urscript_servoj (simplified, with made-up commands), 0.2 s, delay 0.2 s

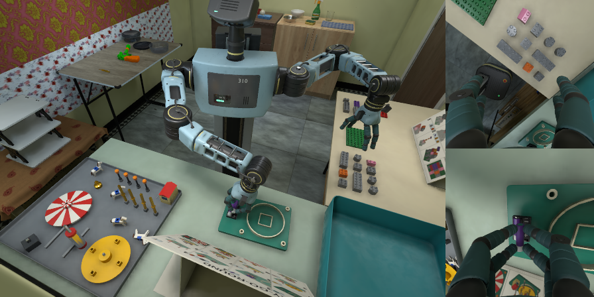R joints 83 -9 -98 59 85 -96 -11, 456 51 844, -5 -26 -96, 16 95 -27, 7, tips 19 -11 130, 19 13 131, -19 12 131, -19 -12 130. L joints 85 142 -76 131 -80 95 14, 169 506 977, 0 -1 -100, 92 39 0, 112, tips 19 66 131, 19 -66 131, -19 -66 131, -19 66 131. Torso joints 654. Base. Camera 932 52 1575, -72 -8 -69, -11 99 1
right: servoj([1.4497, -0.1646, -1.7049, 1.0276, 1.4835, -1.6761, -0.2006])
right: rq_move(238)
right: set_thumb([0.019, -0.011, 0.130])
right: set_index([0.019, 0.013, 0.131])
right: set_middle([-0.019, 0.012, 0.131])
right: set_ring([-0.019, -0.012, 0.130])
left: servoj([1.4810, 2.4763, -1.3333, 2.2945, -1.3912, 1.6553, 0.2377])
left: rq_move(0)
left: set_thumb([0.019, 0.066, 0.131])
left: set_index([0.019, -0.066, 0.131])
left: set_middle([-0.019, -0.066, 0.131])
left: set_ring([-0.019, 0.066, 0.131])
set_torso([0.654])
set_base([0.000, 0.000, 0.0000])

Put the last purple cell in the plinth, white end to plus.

right: servoj([1.4299, -0.1809, -1.7198, 1.0065, 1.4621, -1.6501, -0.2043])
right: rq_move(255)
right: set_thumb([0.019, -0.004, 0.128])
right: set_index([0.019, 0.000, 0.126])
right: set_middle([-0.019, 0.000, 0.126])
right: set_ring([-0.019, 0.000, 0.125])
left: servoj([1.4811, 2.4757, -1.3342, 2.2927, -1.3909, 1.6552, 0.2364])
set_base([0.000, 0.000, 0.0003])
